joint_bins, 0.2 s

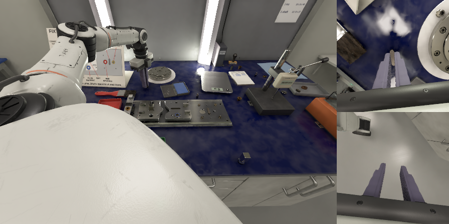R joints 125 59 -109 126 -69 89 -28, 349 -236 179, 0 0 -100, 100 2 0, 35. L joints 97 70 -116 47 106 -77 86, 430 669 24, 0 0 -100, 93 36 0, 9. Torso joints 374. Base. Head 52 46. Camera 120 63 484, 43 55 -72, 78 -62 0

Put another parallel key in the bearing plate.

128 128 128 128 128 128 128 69 137 130 131 131 121 118 130 12 128 128 128 128 128 128
